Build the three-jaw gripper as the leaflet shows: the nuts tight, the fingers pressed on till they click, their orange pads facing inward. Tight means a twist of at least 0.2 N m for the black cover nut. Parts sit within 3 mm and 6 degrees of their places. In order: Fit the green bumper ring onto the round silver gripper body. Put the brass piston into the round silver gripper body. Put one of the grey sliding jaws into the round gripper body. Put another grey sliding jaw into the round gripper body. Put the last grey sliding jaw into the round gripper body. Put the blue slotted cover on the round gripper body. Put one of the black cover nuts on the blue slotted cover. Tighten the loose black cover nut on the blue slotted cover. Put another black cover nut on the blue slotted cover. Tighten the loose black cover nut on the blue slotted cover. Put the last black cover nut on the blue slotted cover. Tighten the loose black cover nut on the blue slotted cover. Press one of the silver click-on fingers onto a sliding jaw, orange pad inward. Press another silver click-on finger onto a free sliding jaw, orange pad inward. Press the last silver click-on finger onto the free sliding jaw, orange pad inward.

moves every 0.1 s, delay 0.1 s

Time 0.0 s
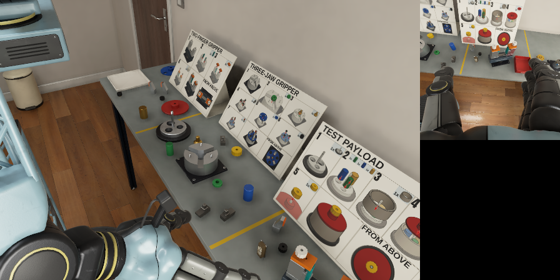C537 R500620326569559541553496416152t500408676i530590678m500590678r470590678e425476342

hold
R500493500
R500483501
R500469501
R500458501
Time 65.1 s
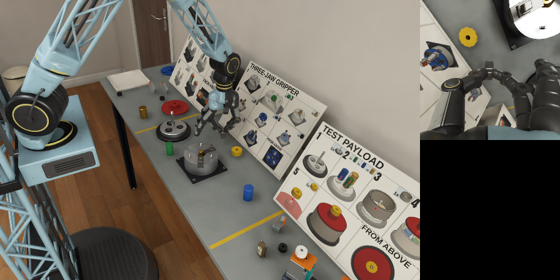C537 R515679500500600500400500501003t500484675i530599675m500511677r470598675e455521455

hold
hold
R498489498500503500500
R495478496500506500500
R490472492500515499500e473481500
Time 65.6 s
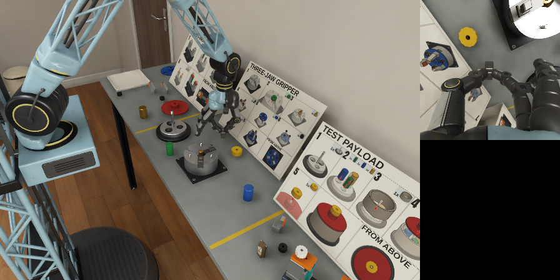C537 R515678500500600500400500502003t500484675i530598675m500511677r470595676e454521455

R486475488501524500500e470480502
R483482487501529500500e472482502
R482487485501530500500
R482493485500530501500
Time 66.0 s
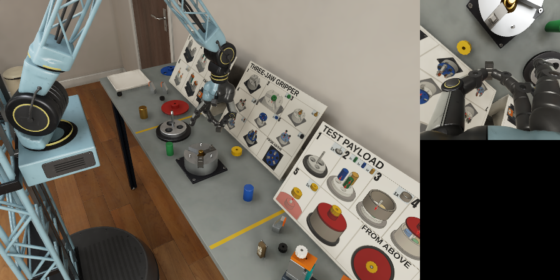C537 R509668496501600501405501531003t500484675i530598675m500511677r470595676e443513455

R483495485500530501500
R483497485500530500500
R483498485501530500500
R483498485501529501500
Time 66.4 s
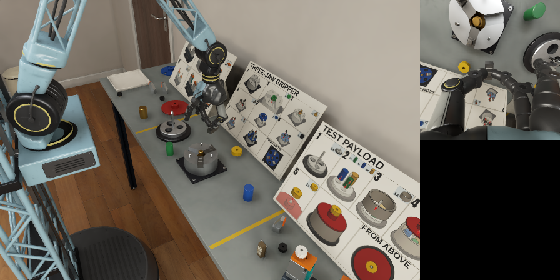C537 R502666490502600501427500569003t500484675i530598675m500511677r470595676e434508455

R484499486501529501500
R485500486500529501500
R485500486500530500500
R486500486500530500500
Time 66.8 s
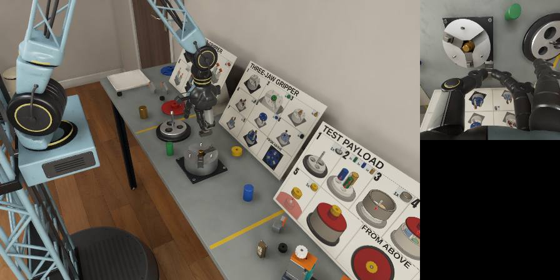C537 R496665484502600502462499593003t500484675i530598675m500511677r470595676e428505456

R486501486500529500500
R486502487501529501500
R488502488501530500500
R488503488500530500500
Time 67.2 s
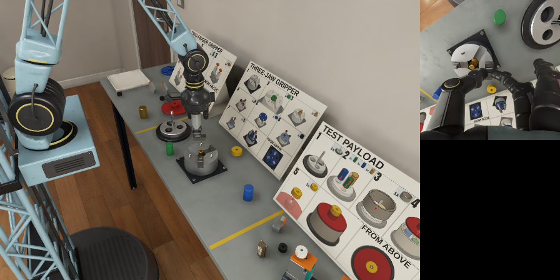C537 R490666478503600502505498600003t500484675i530598675m500511677r470595676e423503456

R488504489500528501500
R490508490500523501500
R492510491500517500500
R495508495500509500500
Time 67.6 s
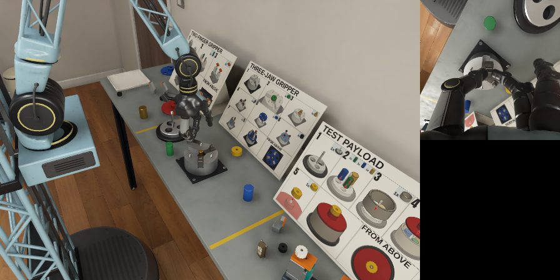C537 R485668474503600502543497590003t500484675i530598675m500511677r470595676e421502457

hold
hold
hold
hold
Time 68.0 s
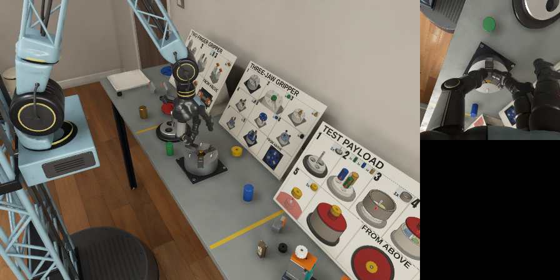C537 R484670472503600501550497586003t500484675i530598675m500511677r470595676e422503458

hold
hold
R500503500
R500506500501500500500
R500507500
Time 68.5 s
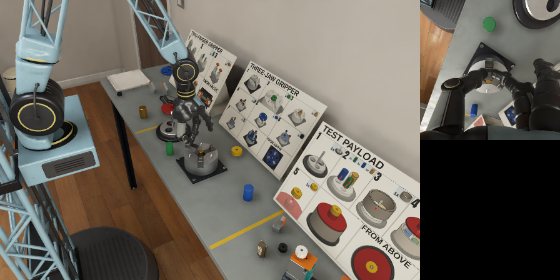C537 R484671472503600501550497587003t500484675i530598675m500511677r470595676e423503458

R500506500
R500506500
R500506500
hold
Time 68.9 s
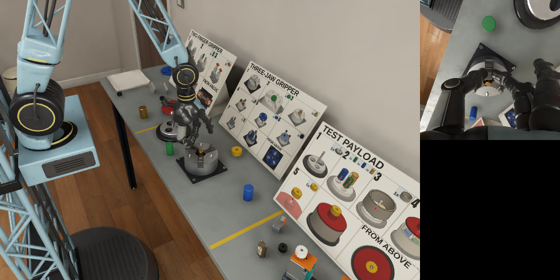C537 R484674473503600502550497586003t500484675i530598675m500511677r470595676e426504458

hold
hold
R500502500
R500505500
